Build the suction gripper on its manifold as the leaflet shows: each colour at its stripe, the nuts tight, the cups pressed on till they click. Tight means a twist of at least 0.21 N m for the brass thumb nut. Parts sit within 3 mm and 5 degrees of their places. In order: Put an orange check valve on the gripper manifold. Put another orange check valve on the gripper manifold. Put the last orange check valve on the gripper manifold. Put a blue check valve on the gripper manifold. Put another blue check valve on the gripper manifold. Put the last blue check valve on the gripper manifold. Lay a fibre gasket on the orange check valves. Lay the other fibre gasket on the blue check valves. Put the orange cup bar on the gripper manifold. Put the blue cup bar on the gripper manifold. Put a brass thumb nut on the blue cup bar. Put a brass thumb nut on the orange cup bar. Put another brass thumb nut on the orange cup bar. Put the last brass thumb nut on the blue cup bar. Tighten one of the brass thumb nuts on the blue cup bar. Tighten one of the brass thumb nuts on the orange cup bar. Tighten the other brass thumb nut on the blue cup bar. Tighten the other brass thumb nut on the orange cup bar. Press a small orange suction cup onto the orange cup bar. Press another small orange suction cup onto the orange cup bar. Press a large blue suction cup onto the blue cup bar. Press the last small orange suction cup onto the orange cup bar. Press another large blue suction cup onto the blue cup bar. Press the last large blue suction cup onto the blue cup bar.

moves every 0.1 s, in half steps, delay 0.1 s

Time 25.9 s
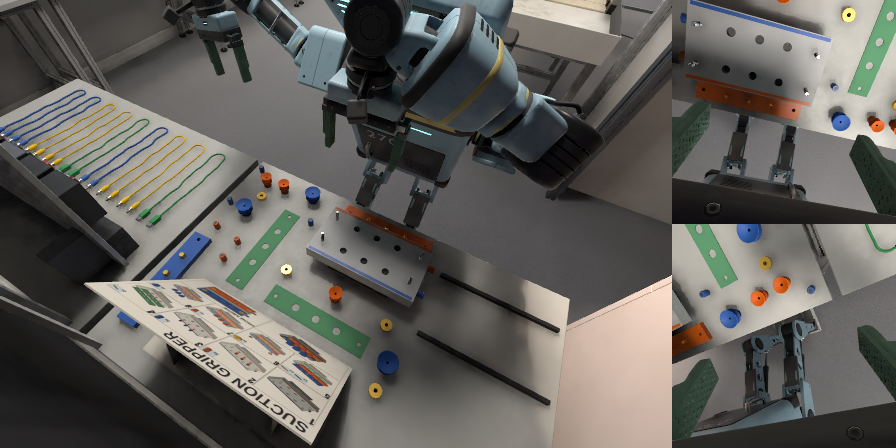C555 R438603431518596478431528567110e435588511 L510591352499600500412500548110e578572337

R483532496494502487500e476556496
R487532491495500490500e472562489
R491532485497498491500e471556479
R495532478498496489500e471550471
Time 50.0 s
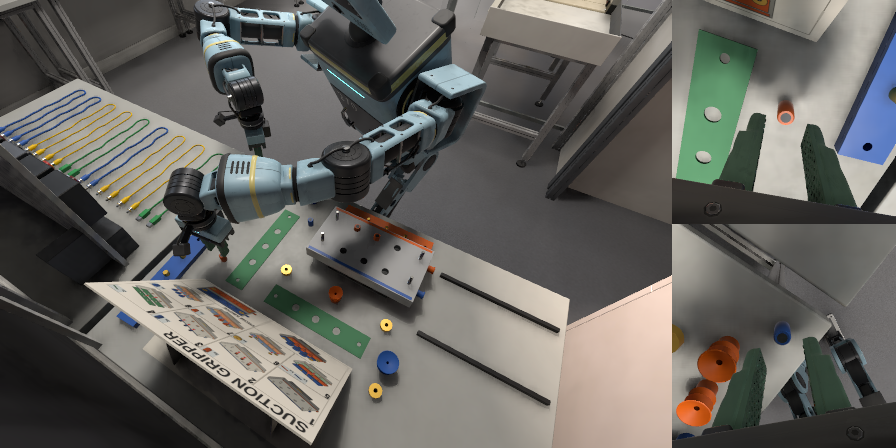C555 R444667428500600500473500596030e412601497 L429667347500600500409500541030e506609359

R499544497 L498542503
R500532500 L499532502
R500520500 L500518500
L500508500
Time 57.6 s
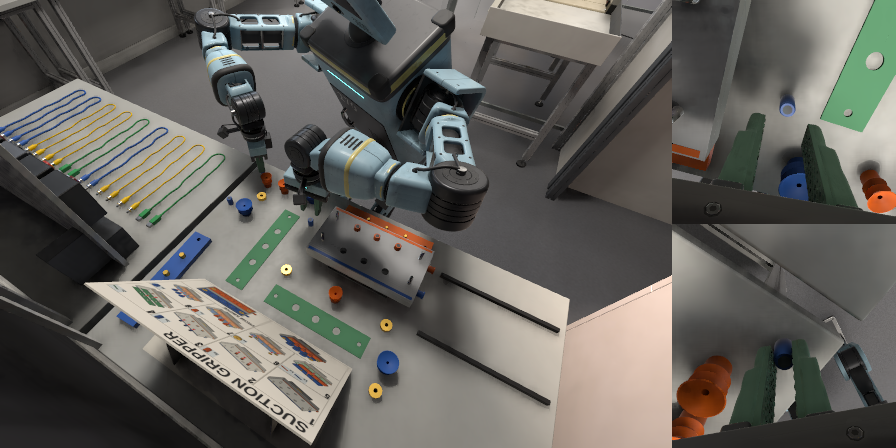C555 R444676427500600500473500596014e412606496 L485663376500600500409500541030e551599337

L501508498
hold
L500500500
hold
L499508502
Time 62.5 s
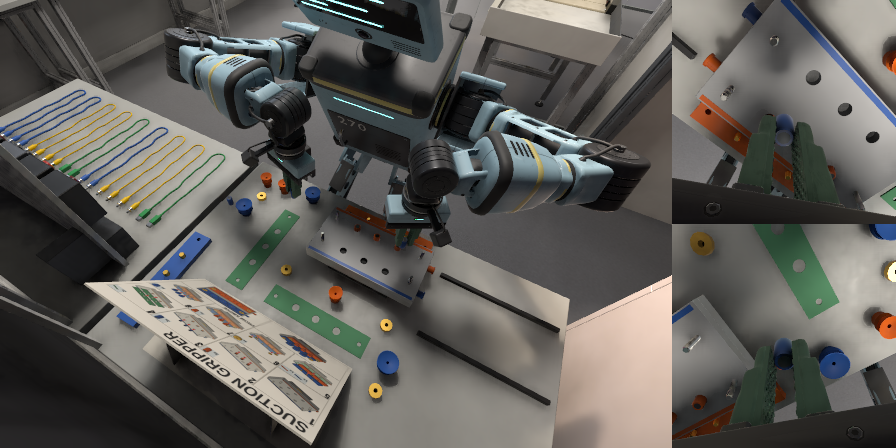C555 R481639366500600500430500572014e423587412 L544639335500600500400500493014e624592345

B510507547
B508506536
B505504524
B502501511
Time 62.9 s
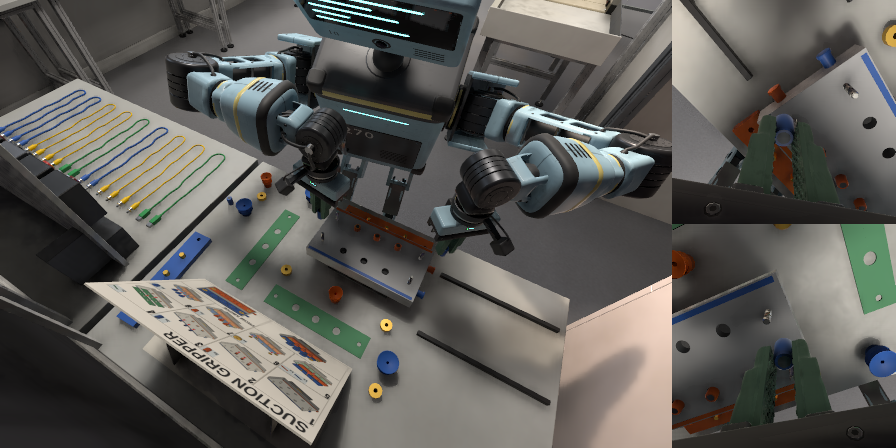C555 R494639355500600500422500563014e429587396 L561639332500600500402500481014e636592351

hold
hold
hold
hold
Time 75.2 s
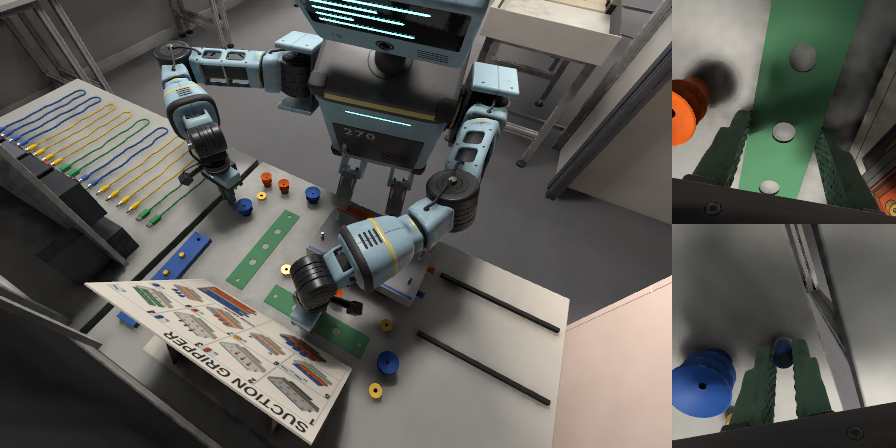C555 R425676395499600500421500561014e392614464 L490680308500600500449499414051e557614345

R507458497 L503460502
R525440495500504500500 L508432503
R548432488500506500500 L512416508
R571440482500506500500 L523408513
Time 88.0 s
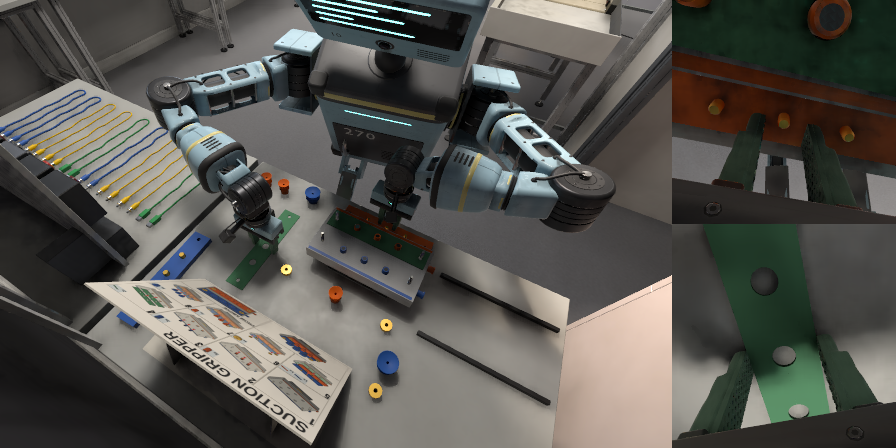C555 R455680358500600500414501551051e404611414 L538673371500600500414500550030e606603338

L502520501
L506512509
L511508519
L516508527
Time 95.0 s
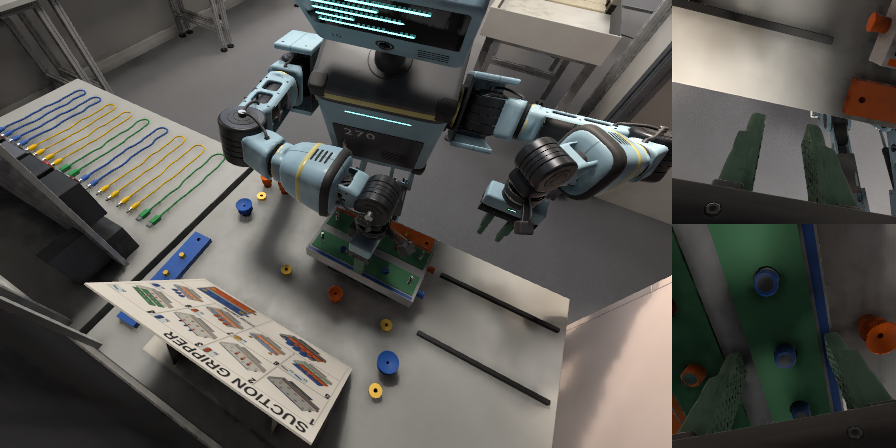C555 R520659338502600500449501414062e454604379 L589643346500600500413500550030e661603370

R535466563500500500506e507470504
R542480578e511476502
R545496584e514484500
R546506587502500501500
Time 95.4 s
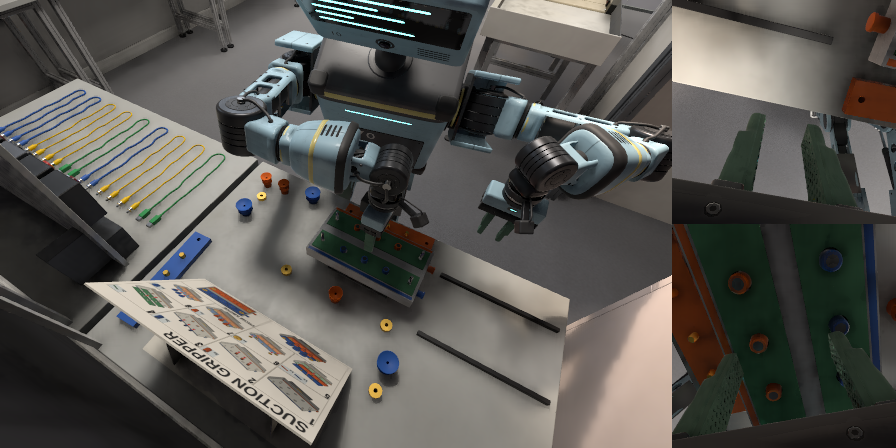C555 R528651353502600499449500414068e456597379 L589644346500600500414500550030e661603370

R545514584
R543528581502500501500
R536538566
R524544547502498501500e526514493
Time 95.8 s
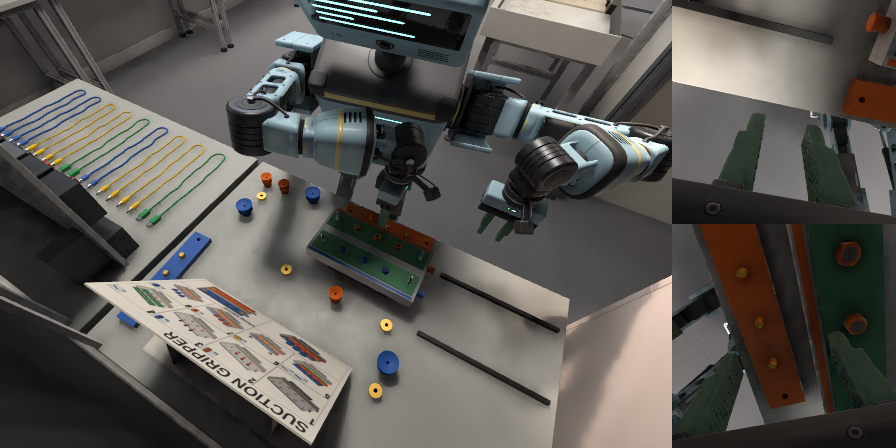C555 R538656371500600500449500414068e462598378 L589643346500600500413500550030e661603370

R513540528e516514494
R505530510e507510497
R501518503e501504498
Re500504500
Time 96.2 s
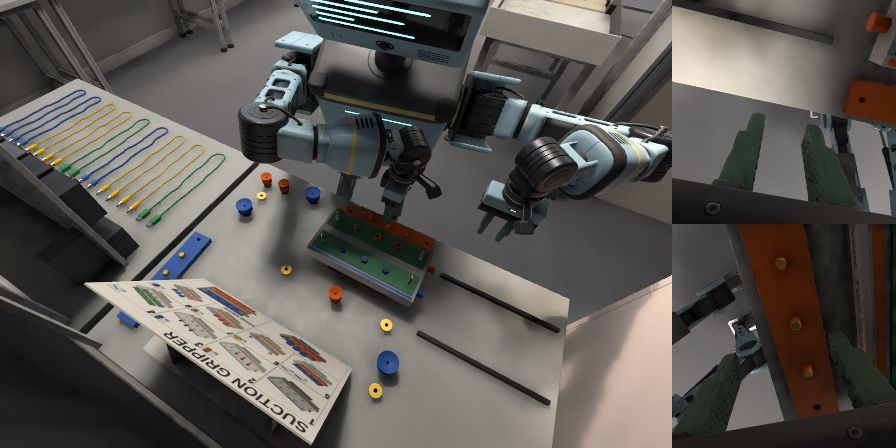C555 R541663376500600500450500414068e464600377 L589643346500600500413500550030e661603370

hold
hold
hold
R500500500500500500489
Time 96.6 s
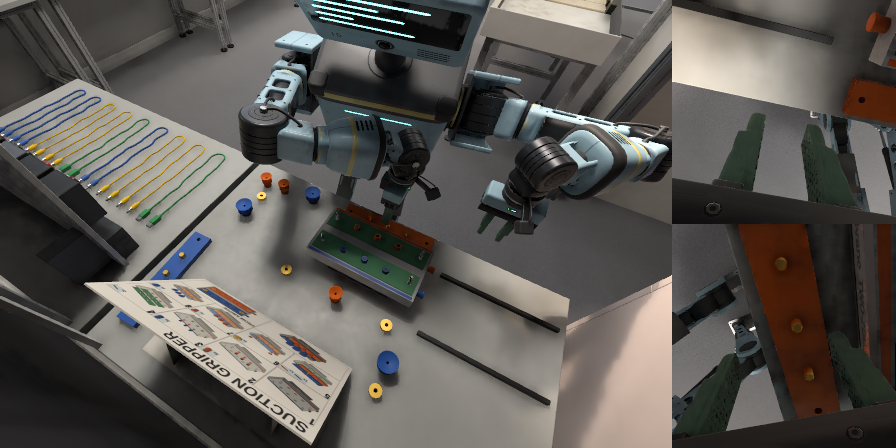C555 R541664376500600500450500414068e464601377 L589643346500600500413500550030e661603370

hold
hold
hold
R500504493
R499512480500498500500
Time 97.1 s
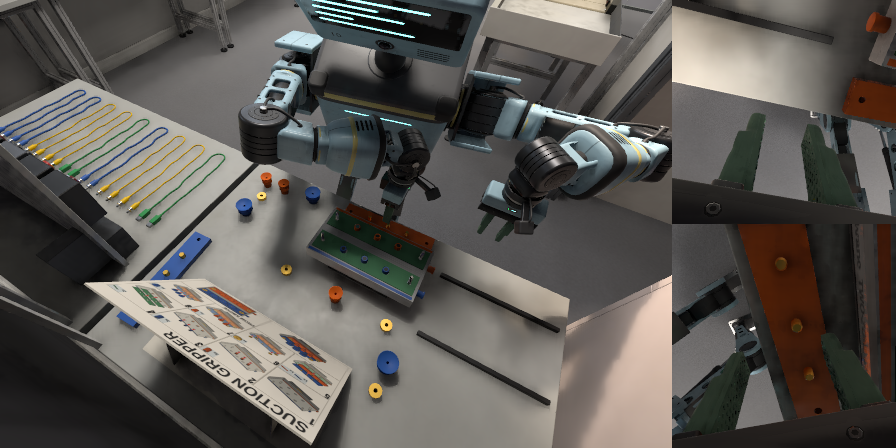C555 R541664376500600500450500414057e464601377 L589643346500600500413500550030e661603370

R498528477500496500500
R497550486500496500500
R499558494
R500550500
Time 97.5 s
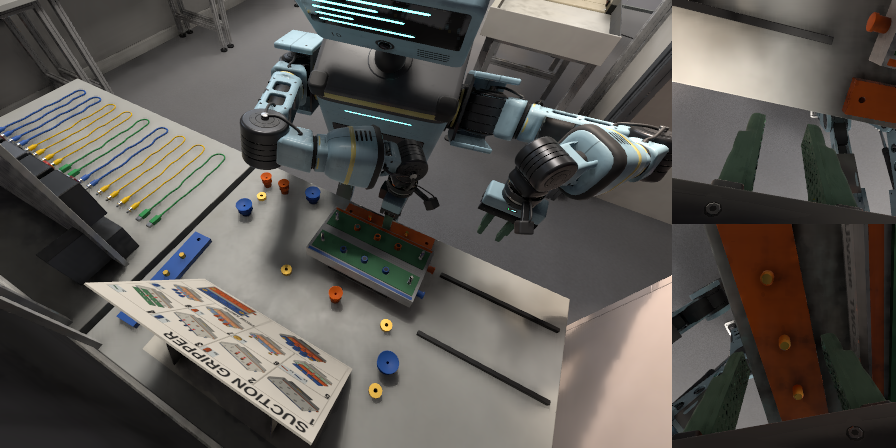C555 R540672372500600501452500412057e464607376 L589643346500600500413500550030e661603370

R502534501
R500522500
R500512500
hold
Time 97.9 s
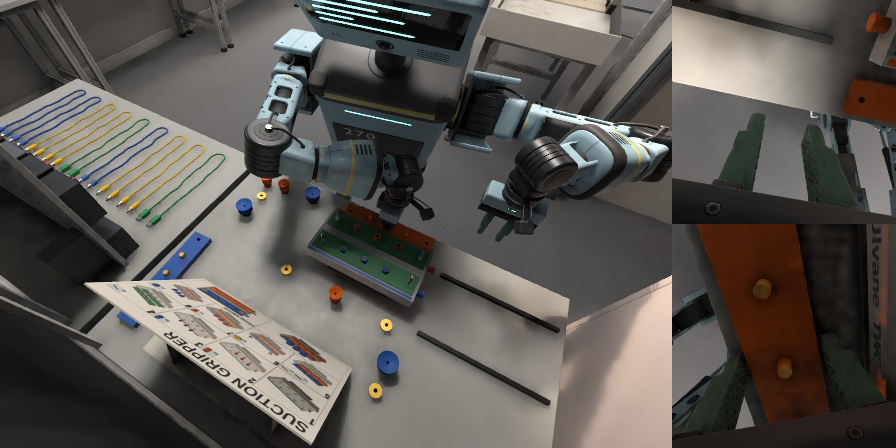C555 R541679372500600500452500412057e465610376 L589643346500600500413500550030e661603370

hold
R500500500500498500485
hold
hold
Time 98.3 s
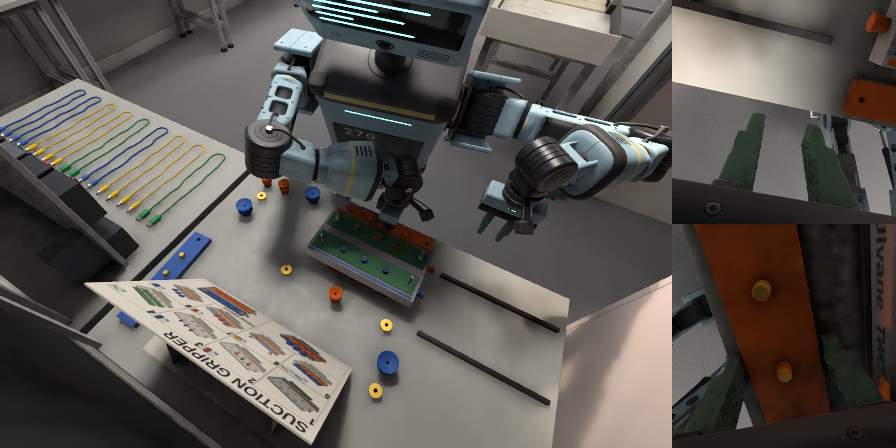C555 R541679372500600500452500412052e465610376 L589643346500600500413500550030e661603370

hold
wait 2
R500480500
R498460499e501470503
R499434497
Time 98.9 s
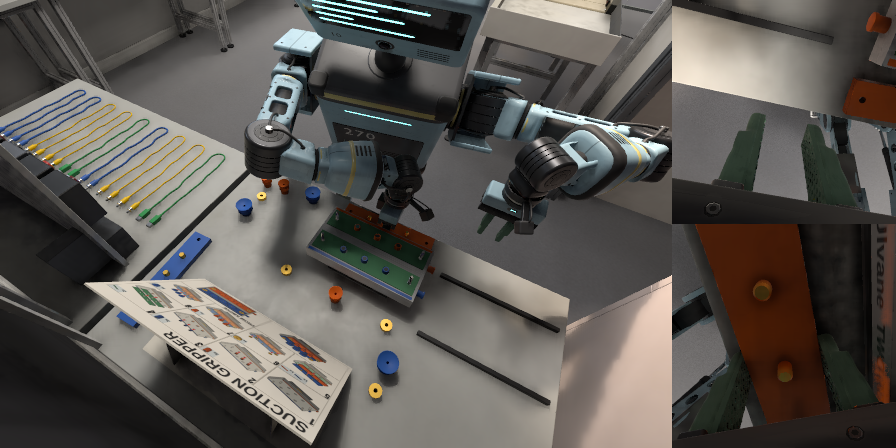C555 R541677372500600500452500412052e465608376 L589643346500600500413500550030e661603370

R499412497
R498404496500502500500
R497402491
R494404484500502500500
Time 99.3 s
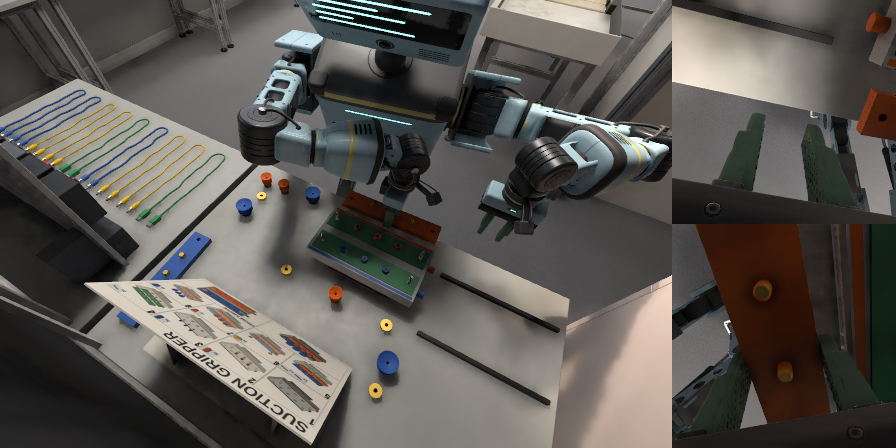C555 R540658371500600501452500412052e463598378 L589643346500600500413500550030e661602370

R486414474500504500500e490458512
R473454454e482476510
R463494435498502499500
R462516437
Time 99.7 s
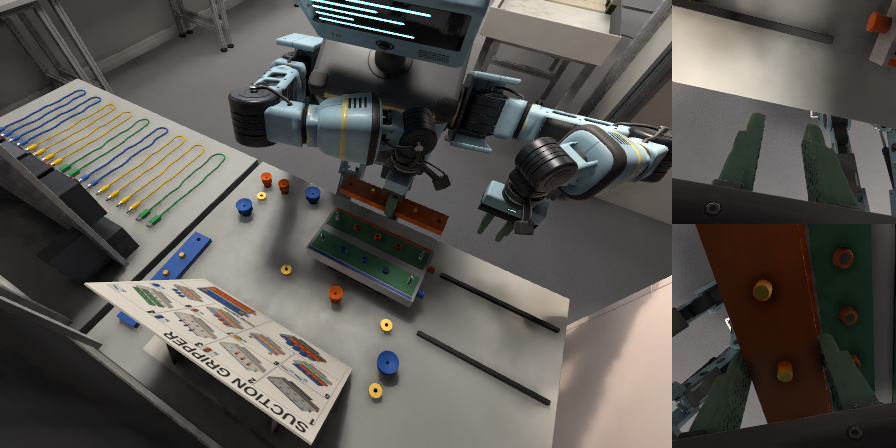C555 R535645364500600501451501413052e459593379 L589643346500600500413500550030e661603370

R469520449499502502500
R481514466
R490506482500502500500
R494502494
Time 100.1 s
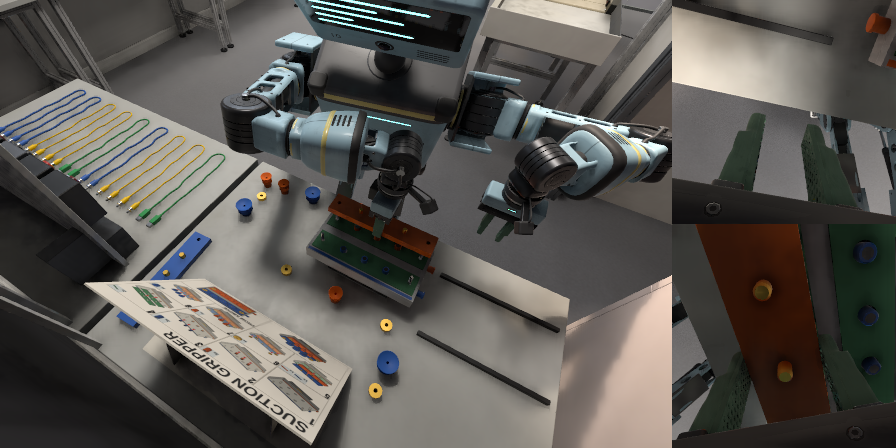C555 R530649354500600500450500414052e457597379 L589643346500600500413500550030e661603370

hold
hold
hold
R501502498
R501510498
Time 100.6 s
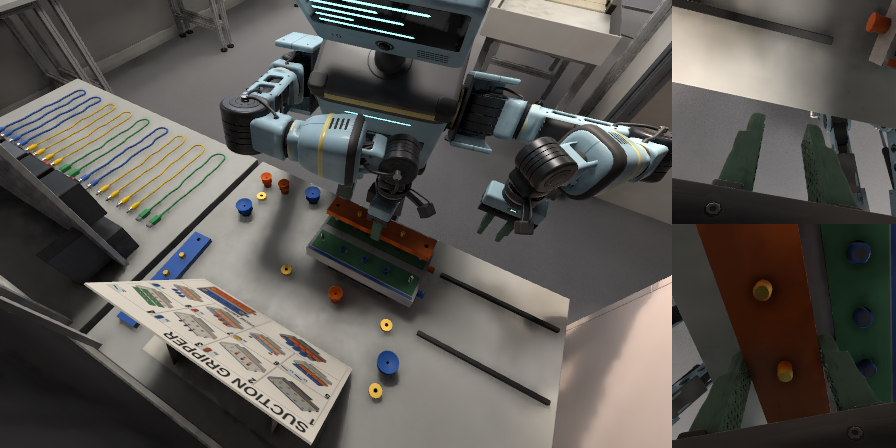C555 R529650353500600500449500414052e457597379 L589643346500600500413500550030e661603370

R502512501502500501500
R502512501
R500516500
R500522500
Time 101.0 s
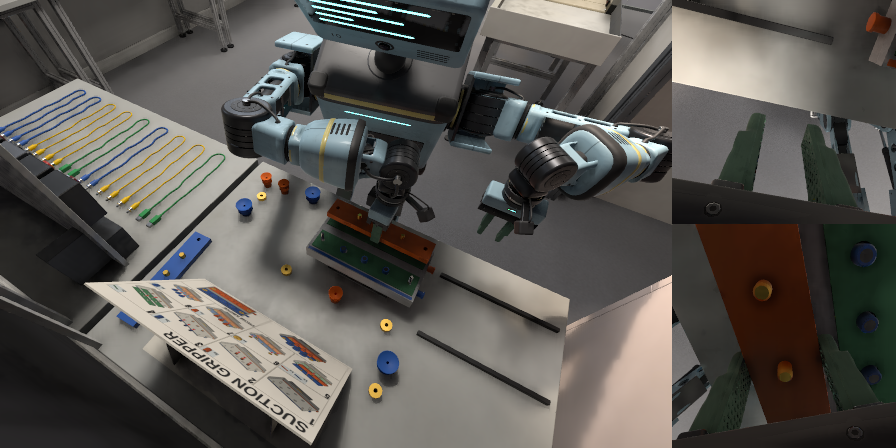C555 R529653353500600501449501414052e457599379 L589643346500600500413500550030e661603370

R500522500
R501520503500498500500e501508498
R501514503e500500500
R500510500
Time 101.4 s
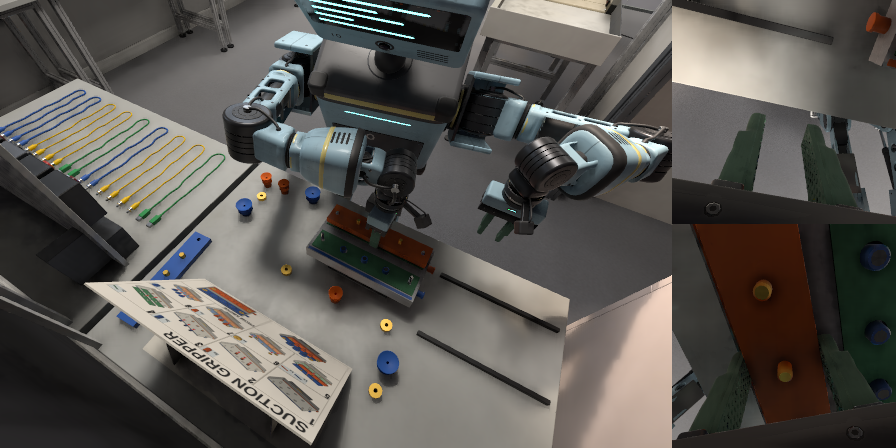C555 R529658353500600501450501414052e457602378 L589643346500600500413500550030e661603370

hold
hold
hold
R500502500500500500514
R500502500500500500510
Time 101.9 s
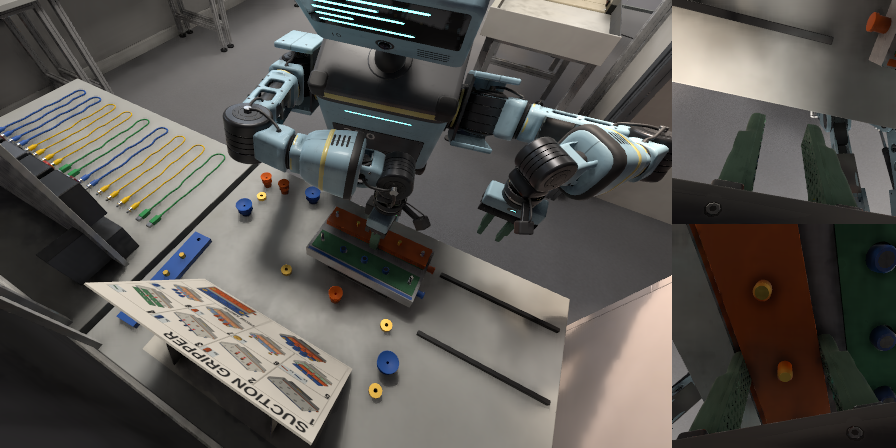C555 R529660353500600501450501413052e457602378 L589643346500600500413500550030e661603370

hold
hold
R499488502
R499468502
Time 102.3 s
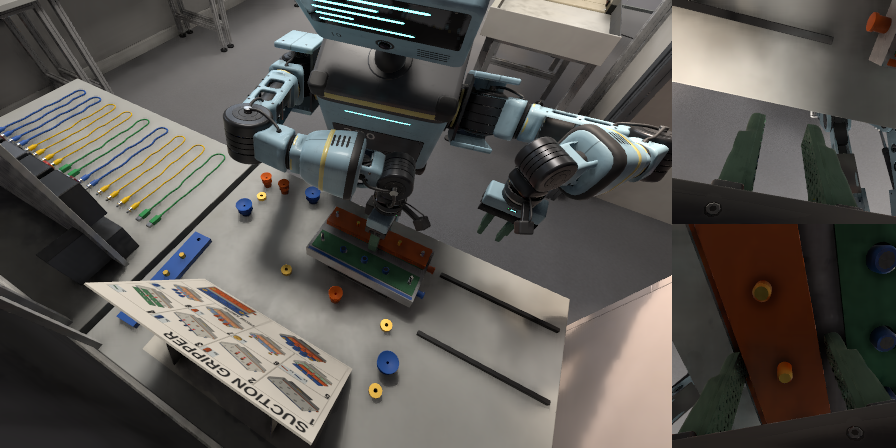C555 R529660353500600501450501413062e457602378 L589643346500600500413500550030e661603370

R487446501500504500500
R467430503500510500500
R439434506500518500506
R414456508500528500500e426470533
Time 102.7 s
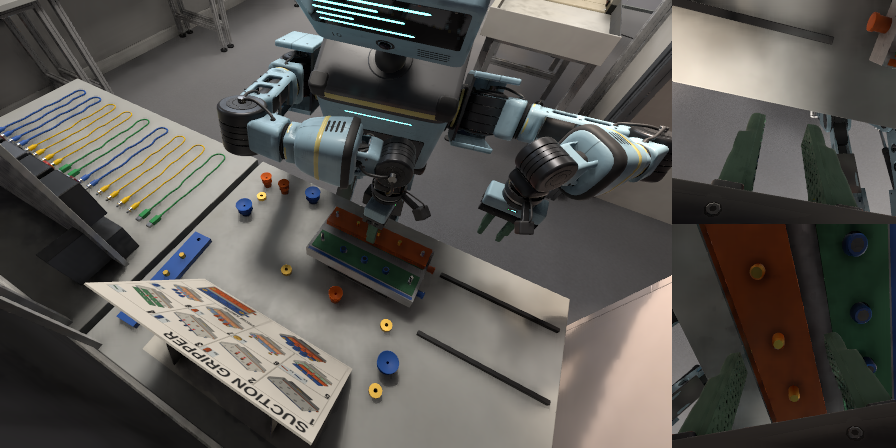C555 R526649353500600501447501415062e454597380 L589643346500600500413500550030e661603370

R398482510500534500500
R394500509500534500500
R392514508502534501500
R393522507502536501500
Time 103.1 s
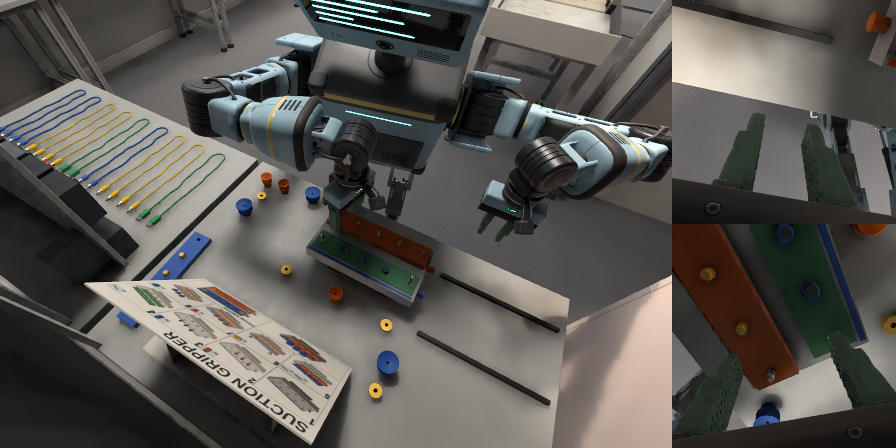C555 R505644355500600500429500430068e435594388 L589643346500600500413500550030e661603370

R394524502500536500500e423512555
R394522498500534500500
R395520493500534500500
R395522489500534500500
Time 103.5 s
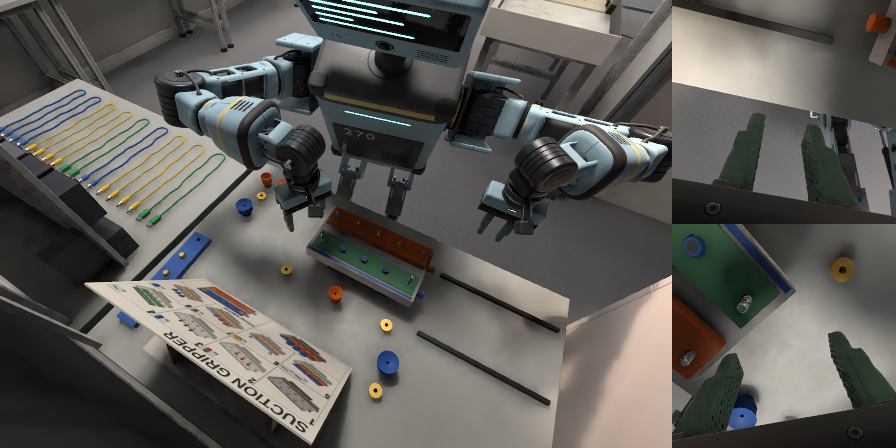C555 R481648356500600500413500451068e418597400 L589643346500600500413500550030e661603370

R394522483499536502500
R394520479499536502500e464512544
R395518474500534500500e470512538
R395516470500534500500e479512529
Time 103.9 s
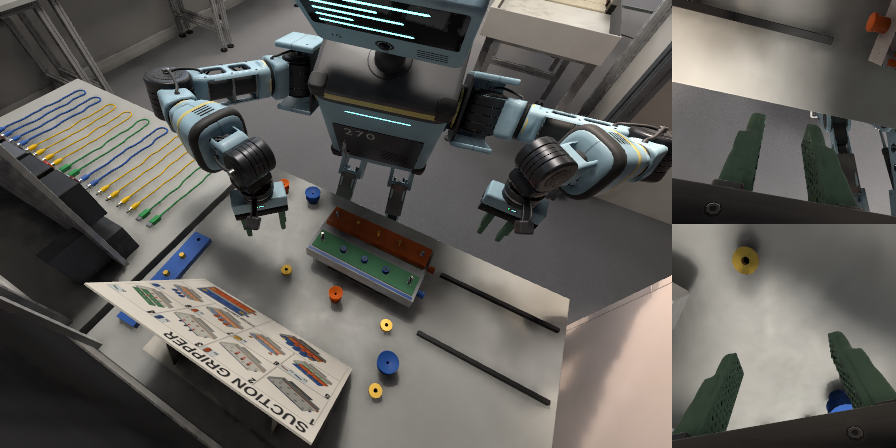C555 R455654352500600500402500480068e406602414 L589643346500600500413500550030e661603370

R397518468500536500500e484512521
R398518467499536502500e490510515
R398518467499534502500
R399516465499534502500
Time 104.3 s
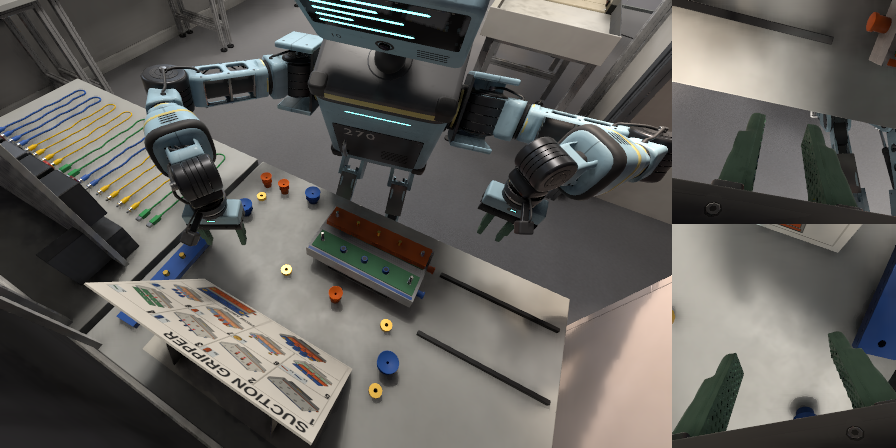C555 R434657346501600500400501504068e404604417 L589643346500600500413500550030e661603370

R397518464499534502500
R397516464499534502500
R408514469499532502500
R424512474499526502500e513500480
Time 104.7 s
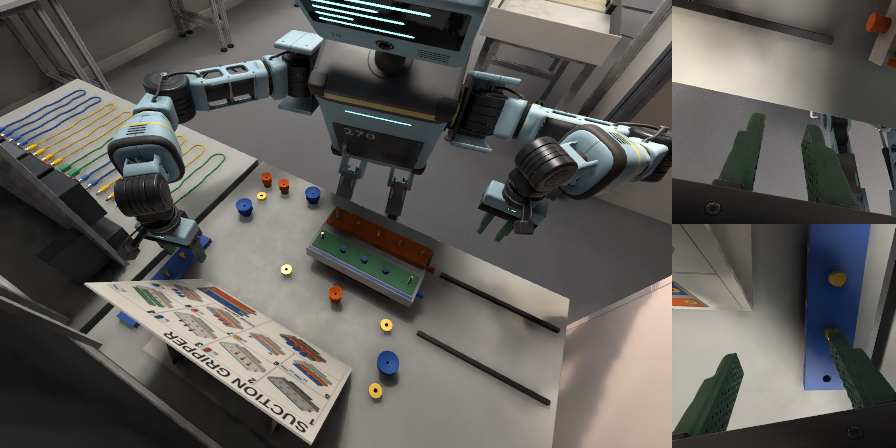C555 R411661339501600501404500530068e404608416 L589643346500600500413500550030e661603370

R445508481499518502500
R467502485499512502500
R483504493499506502500
hold
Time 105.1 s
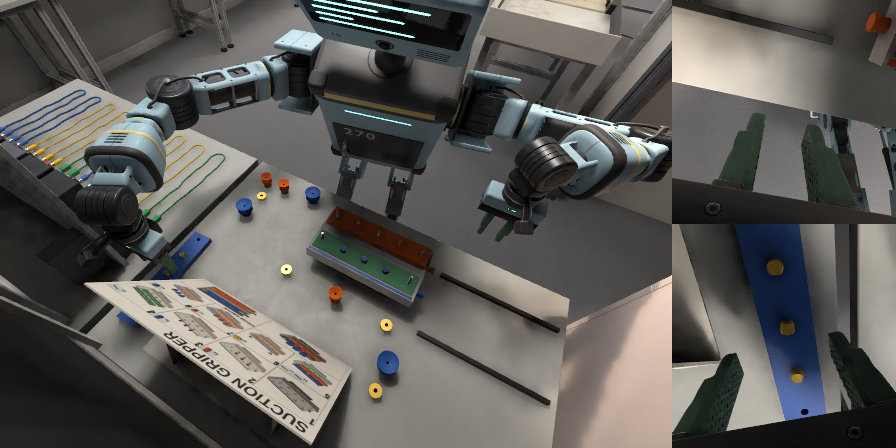C555 R398663335500600501410500544068e407608412 L589643346500600500413500550030e661603370

R498500499
hold
hold
R500514500
R502530501500502500500
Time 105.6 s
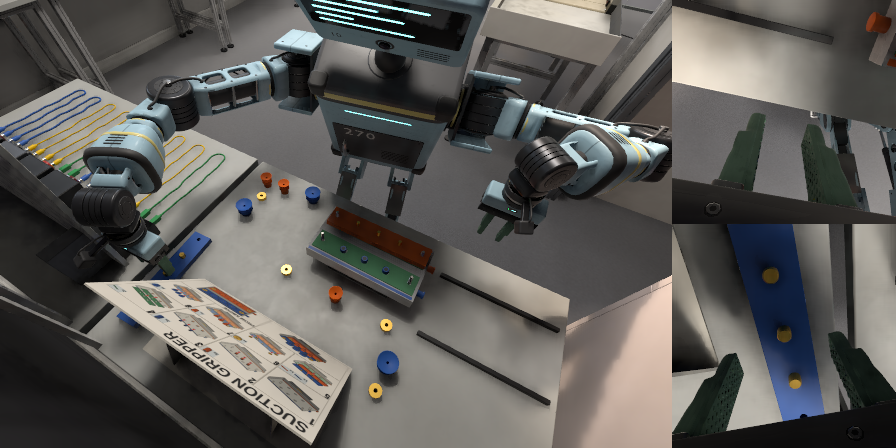C555 R398664335500600500410500545068e407609411 L589643346500600500413500550030e661603370

R502546501
R502554501500502500500
R501550503
R501540503
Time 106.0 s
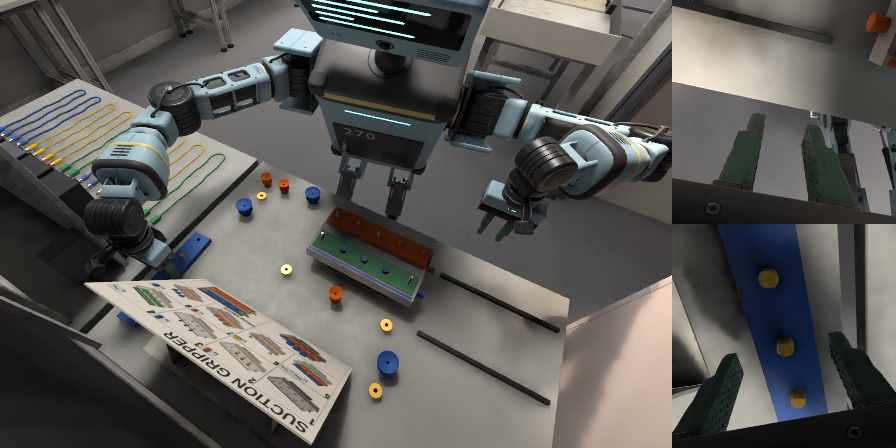C555 R398673335500600500411499546068e407613411 L589643346500600500413500550030e661603370

R500526500
R500514500
R501506498
hold
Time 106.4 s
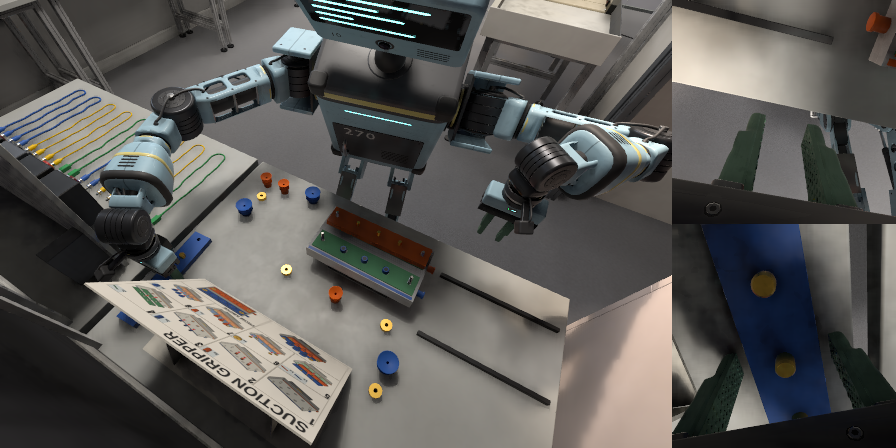C555 R398679335500600500411499546068e407616411 L589643346500600500413500550030e661603370

R500500500
R499500502500500500474
hold
R500500500
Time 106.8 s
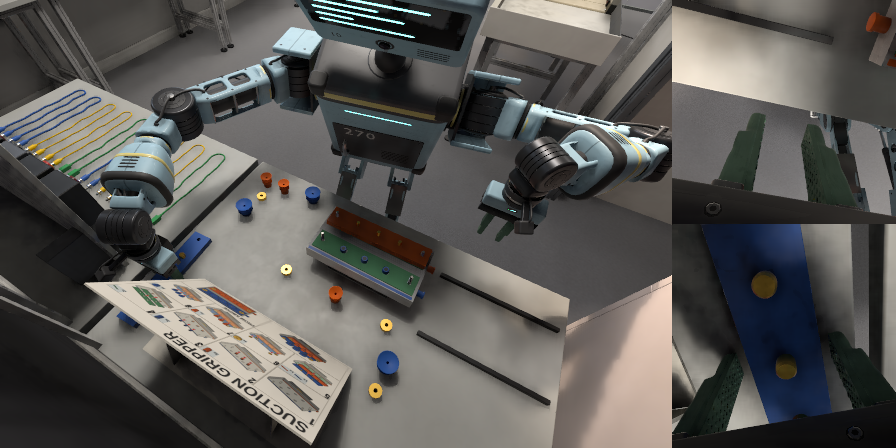C555 R398679335500600500411499546059e406616411 L589643346500600500413500550030e661603370

hold
hold
hold
R501480498 L487500487
R501456498 L474500471
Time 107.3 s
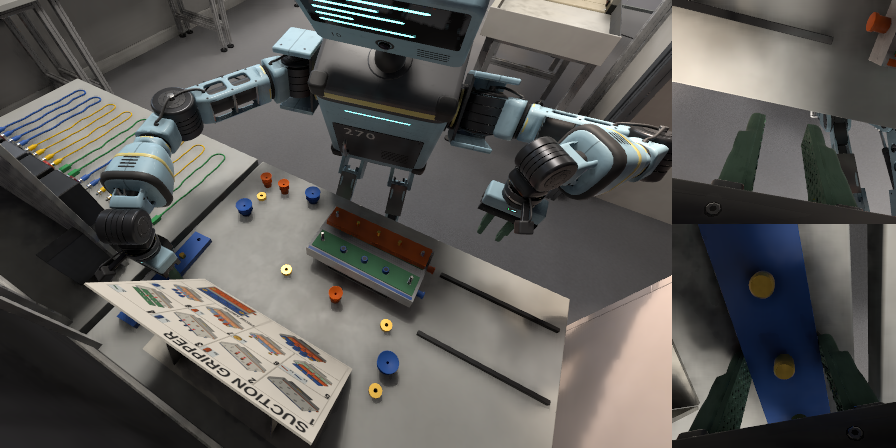C555 R398679335500600500411499546052e406616411 L589643346500600500413500550030e661603370

R501424498e499464502 L457500455
R502402501e501450503 L448500447
R503392502 L452500449
R506390502500502500500 L461500458
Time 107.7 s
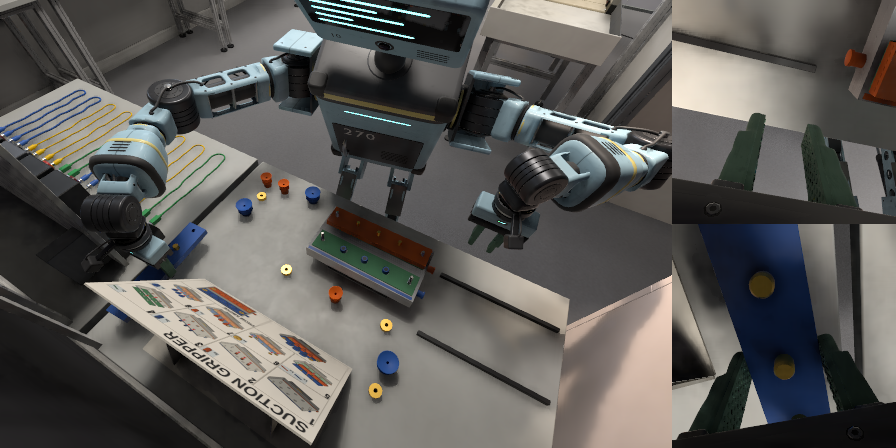C555 R398666335500600500411500546052e406609412 L580643337500600500413500550030e653600362

R509392504 L472500470
R514390504 L483500482
R517392507e514450500 L493500493
R523394508e517448499
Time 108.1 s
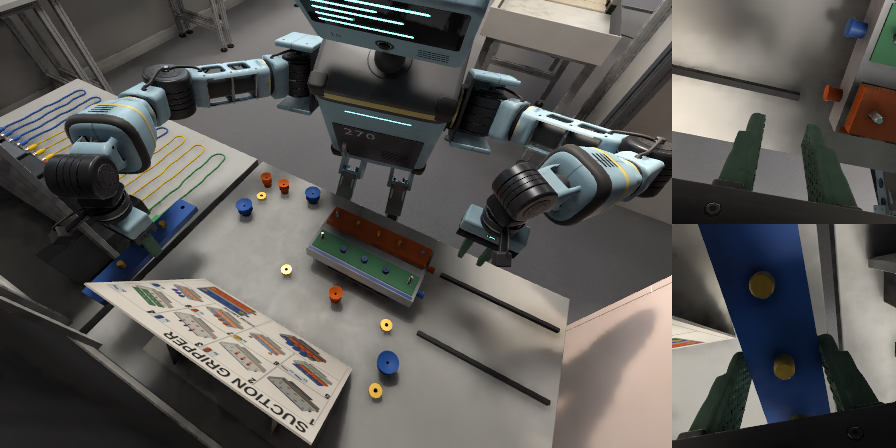C555 R400642336500600501411500547052e408600411 L574643330500600500413500550030e646598356

R533398512e516452501
R547410516e512460508
R569442526e499474516
R587476531e489490524
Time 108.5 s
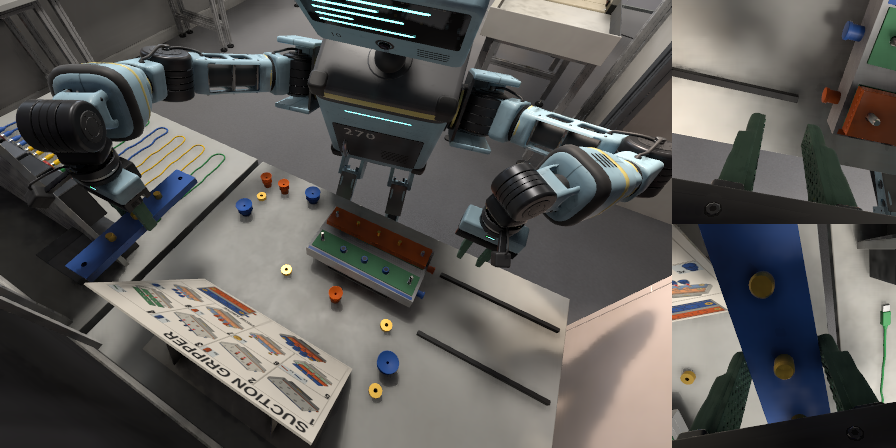C555 R407621339500600500411500546052e411589412 L573643330500600500413500550030e646598356

R591510529500500500500e487500520
R594532521
R593550511
R590554497
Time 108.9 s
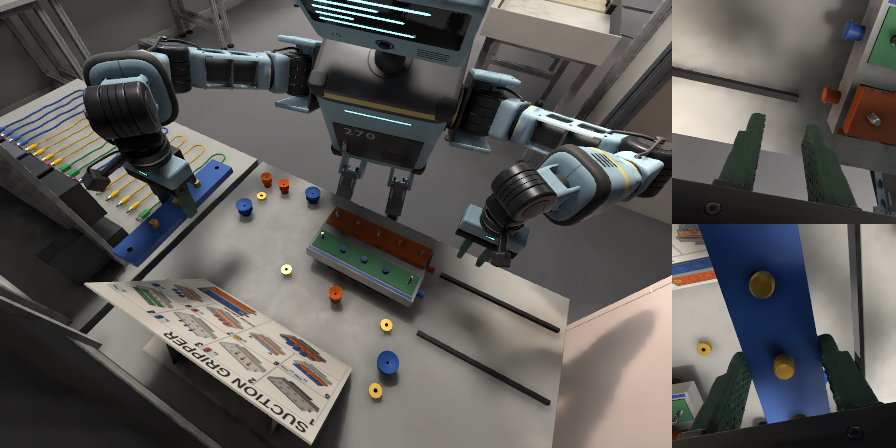C555 R427621344499600500411499547052e409589415 L573643330500600500413500550030e646598356

R584558481
R574556474e524512463
R535524490
R491484513498500499500
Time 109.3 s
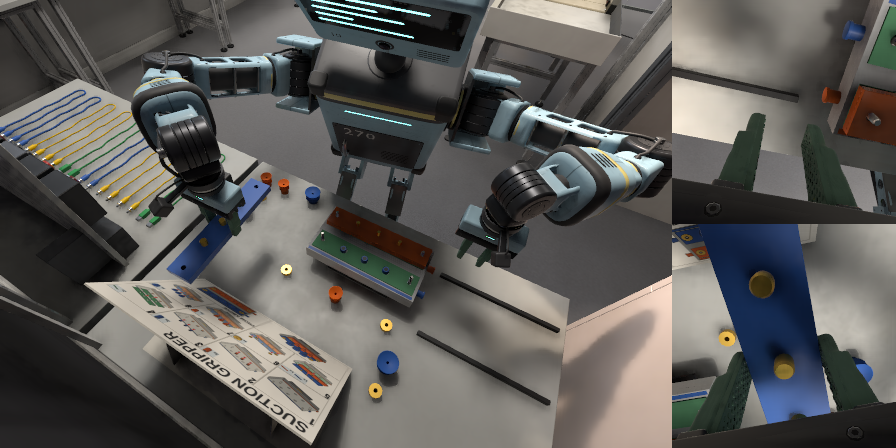C555 R445634341500600501411499547052e412593409 L573643330500600500413500550030e646598356

R458452535
R452448540
R493488507
R540538469
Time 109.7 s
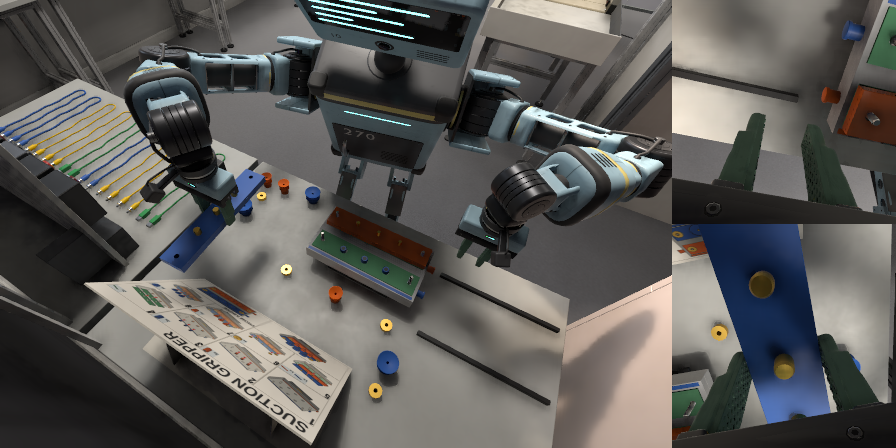C555 R439628347500600500411500547052e408591415 L573643330500600500413500550030e646598356

R553554456
R545542465
R529524478e516506479
R517512489e510500488
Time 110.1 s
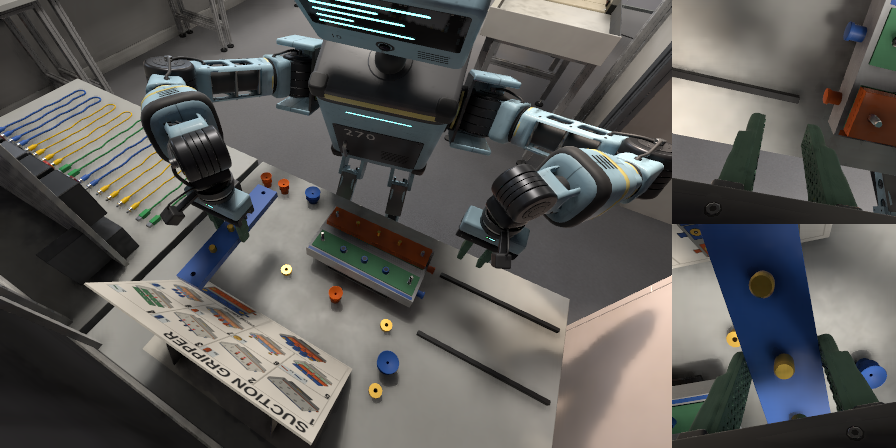C555 R449638339500600500411500546052e414594406 L573643329500600500413500550030e646598356

R508502495e505496496
hold
R500496500
hold
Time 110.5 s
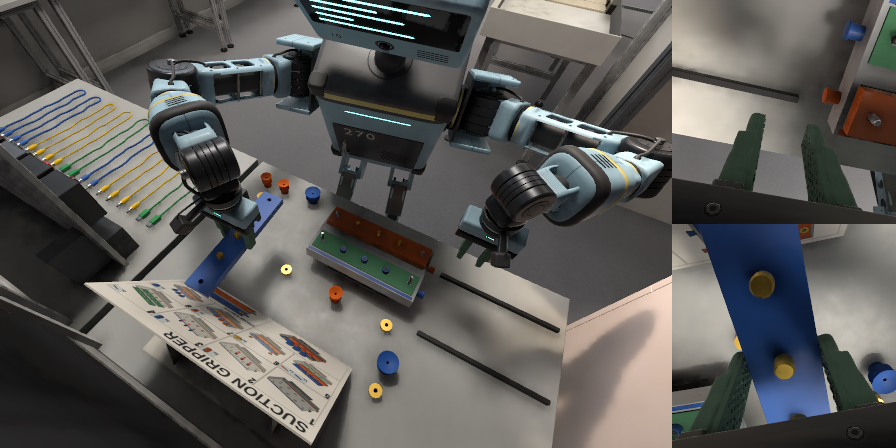C555 R450639338500600500412500547052e415594405 L573643330500600500413500550030e646598356

hold
hold
B500501498
B499505494
B498510489
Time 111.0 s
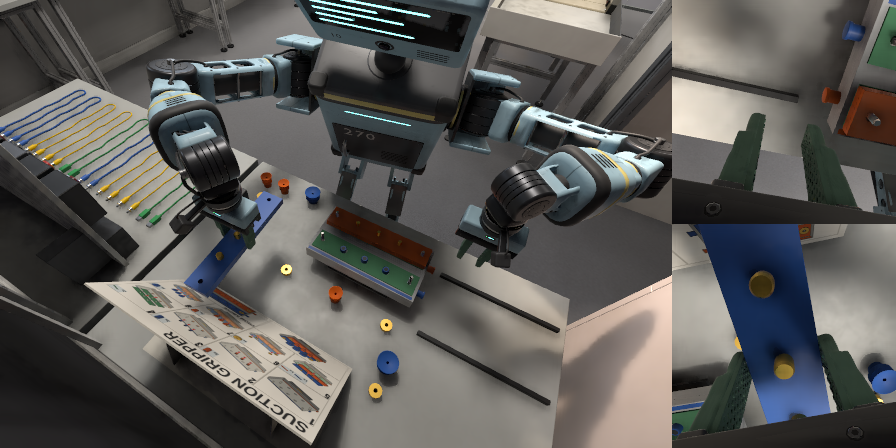C555 R450639338500600500412500547052e415594405 L573643330500600500414500550030e646598355

B498515483
B498520477
B497525472
B497529468
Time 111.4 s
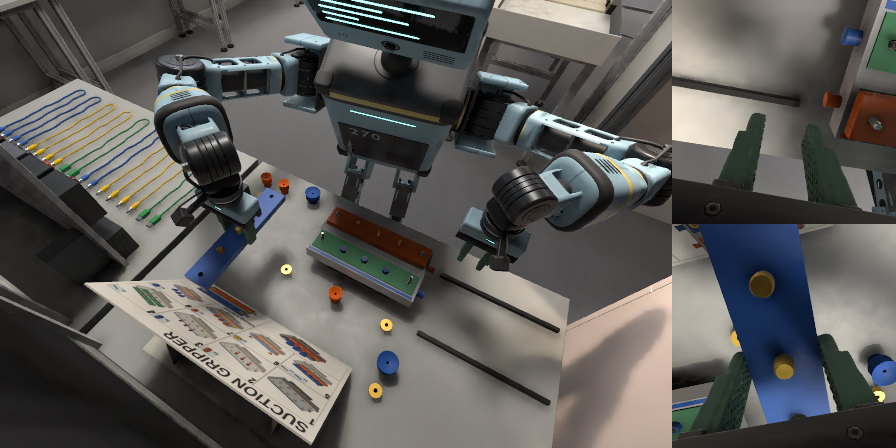C555 R450639342500600500415500552052e420594413 L573643326500600500417500555030e647598346

B497532464
R503496499 B497534462
B496535460
B496536459
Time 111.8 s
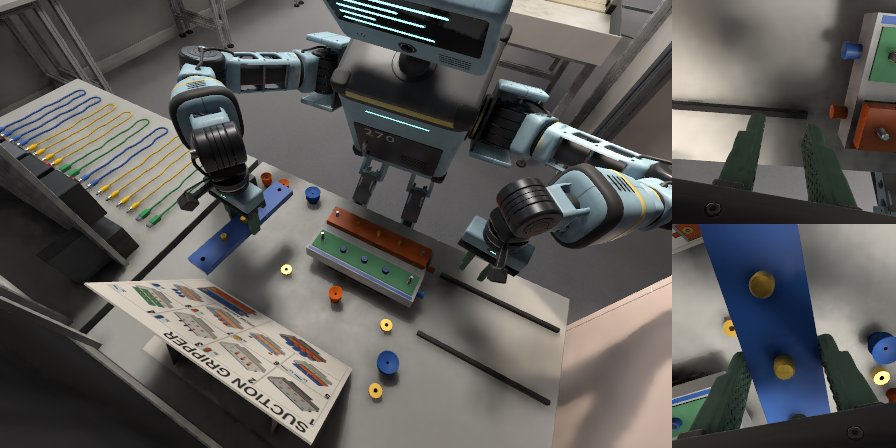C555 R452639349500600500421500561052e431594423 L572643320500600500423500564030e648598331

B496536459
B497535461
B497533463
B497531465
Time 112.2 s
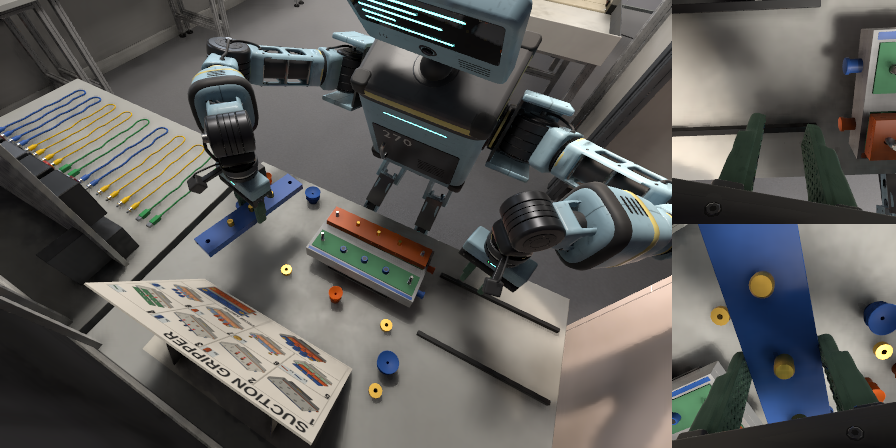C555 R455639357500600500428500569052e440594431 L571643315500600500431500572030e648598319

B497528468
B497524473
B498519478
B498514483
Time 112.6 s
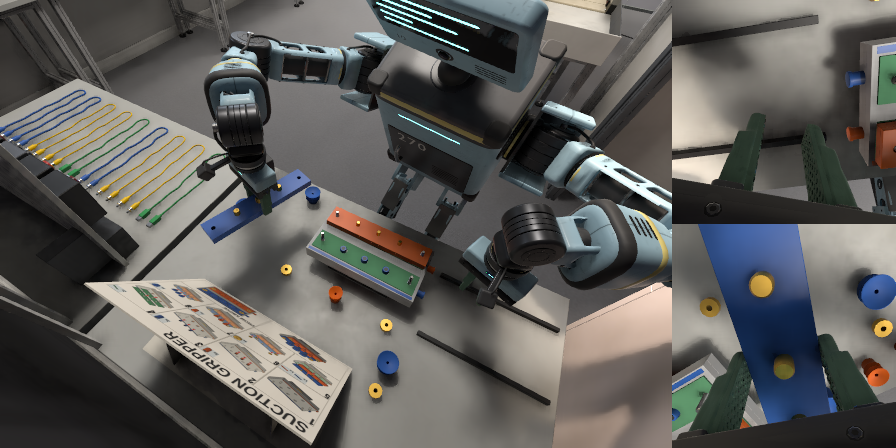C555 R458639363500600500436500577052e452594439 L569643309500600500439500579030e646598305

B499509489
B499504495
hold
hold
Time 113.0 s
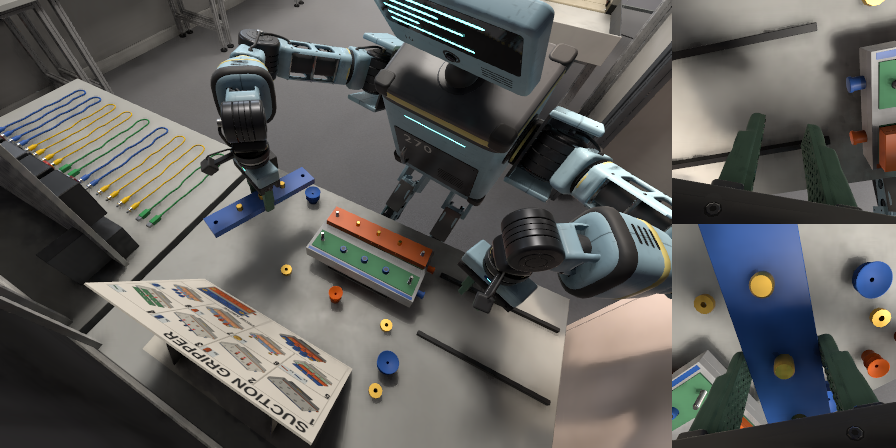C555 R459639365500600500438500578052e454594441 L568643307500600500441500581030e645598302

hold
hold
L487508487500498500511
L468516472500496500500
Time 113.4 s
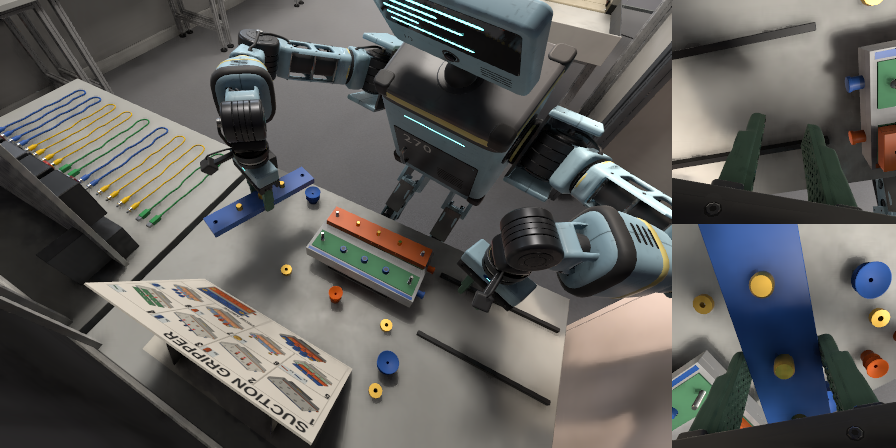C555 R459639365500600500438500578052e454594441 L568643308500600500441500581030e645598302

L447526456500494500500
L433534445500494500500
L427538436500492500500e427504491
L424538434500490500500
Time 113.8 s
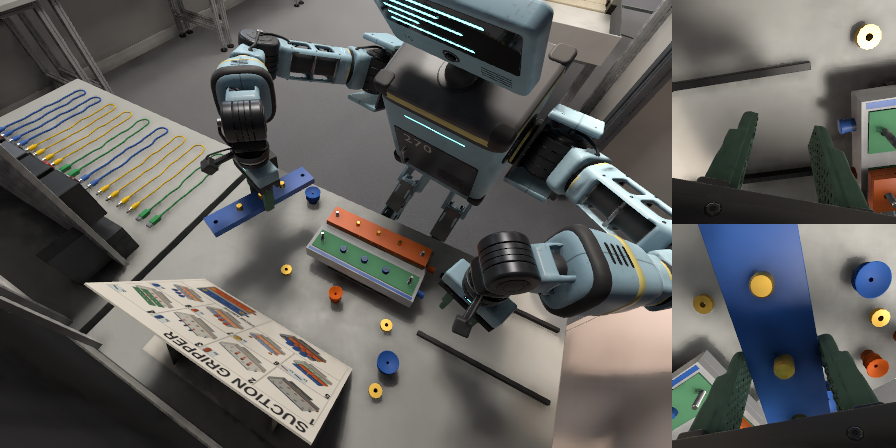C555 R459639365500600500438500578052e454594441 L556650297500600501438499578041e631600299

L421538431499490502500
L421540431497492501500
L421540431497492501500
L424538434499492502500
